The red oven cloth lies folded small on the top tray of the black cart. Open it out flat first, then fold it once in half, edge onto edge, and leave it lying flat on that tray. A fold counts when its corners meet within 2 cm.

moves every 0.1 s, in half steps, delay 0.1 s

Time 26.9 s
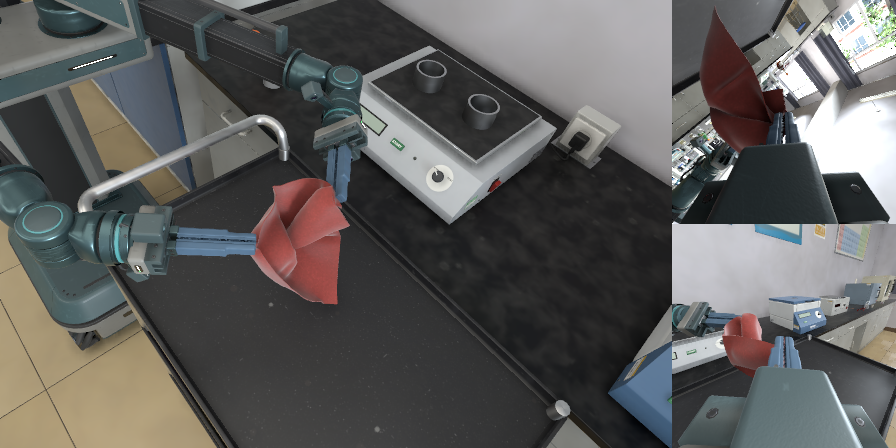C553 R488622330600499501501508400002e408622347 L516623353494500400584446495003e498622428

R513458466492508481500 L533456484483502532500
R514462465491508484500 L536460481486504532500
R515468459493506487500 L539466479489504533500
R519476454497502490500 L542472477492504533500
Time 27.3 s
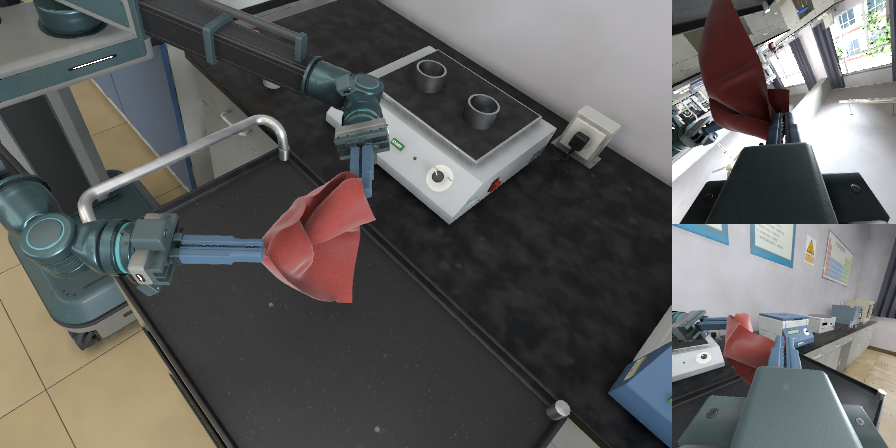C553 R491616323599489496496502400002e411622344 L523616350492489401593465497003e505622425

R524480448497502492500 L549478472493504532500
R529486437498502494500 L557484466496504532500
R534488428 L568488458499506536500
R536490424500500497500 L572492456500506534500
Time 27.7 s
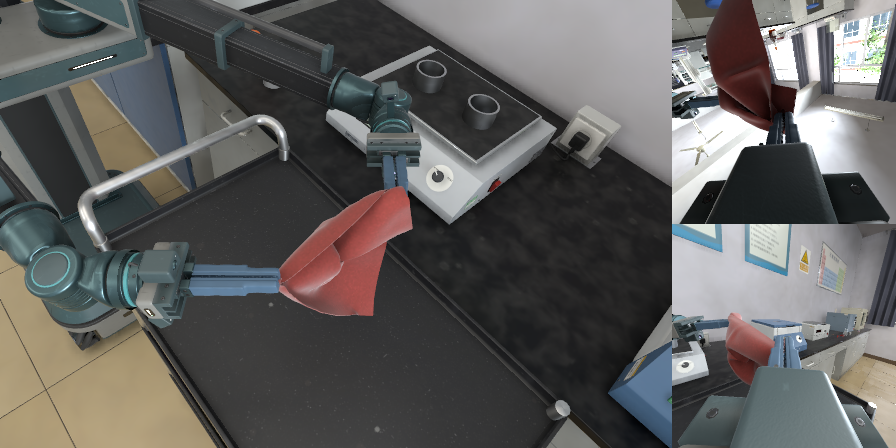C553 R498613310599484495495501400002e417622333 L535613343492484402599489494003e516622418

R522494452 L546494472500502520500
R503494483 L515492494
hold
hold
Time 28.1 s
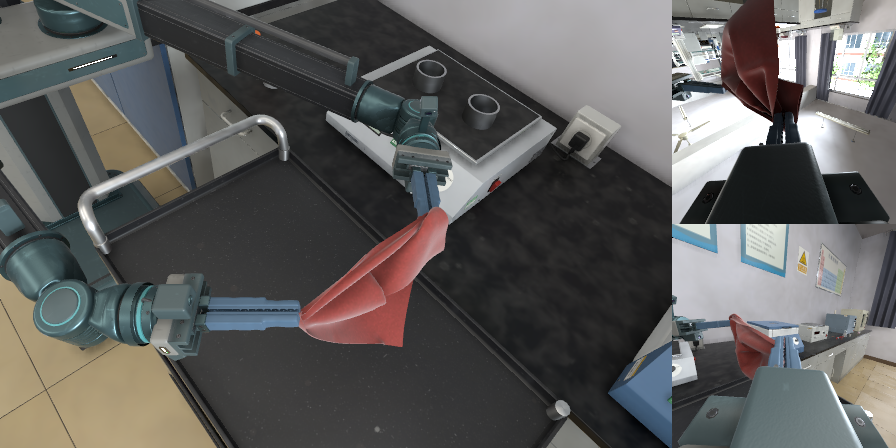C553 R503612302598483496496501400002e424622323 L543613337492483402600502492003e527622411

hold
hold
L500494507
hold
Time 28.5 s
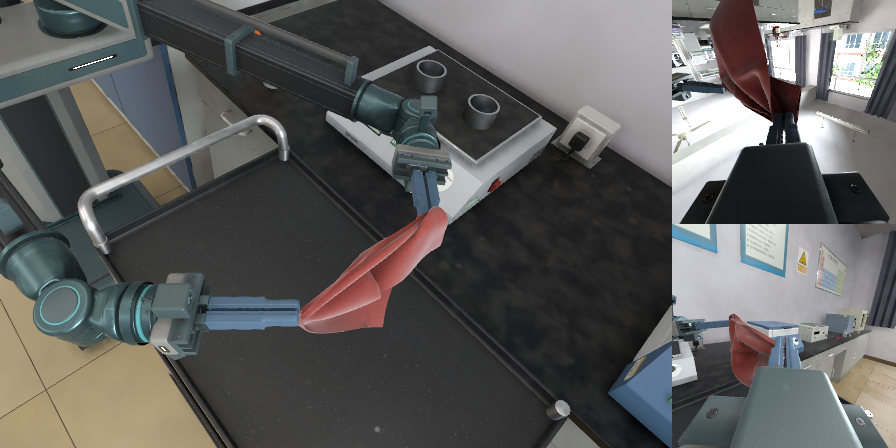C553 R503612302598483496496501400002e424622323 L543613337492483402600502492003e526622411

hold
hold
hold
hold
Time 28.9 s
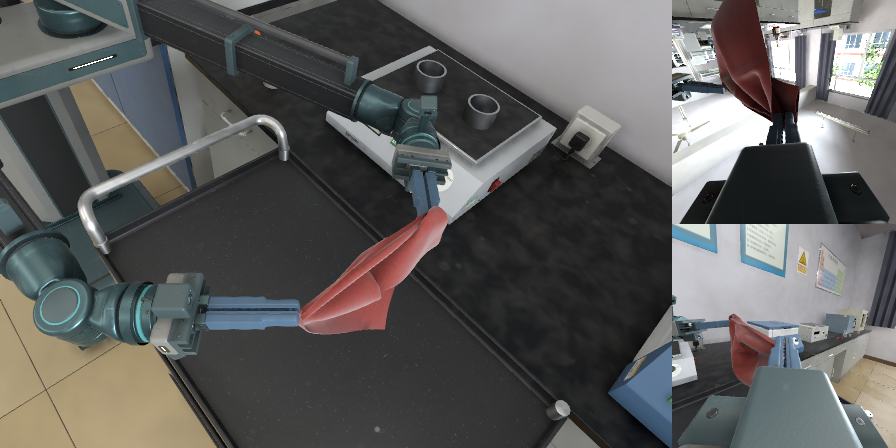C553 R503612302598483496496501400002e424622323 L543613337492483402600502492003e526622411

hold
hold
hold
hold
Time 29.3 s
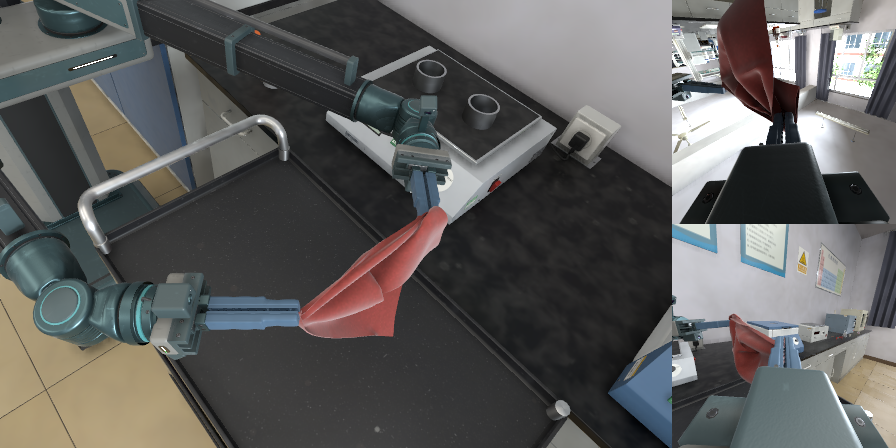C553 R503612302598483496496501400002e424622323 L543613337492483402600502492003e526622411

hold
hold
hold
hold
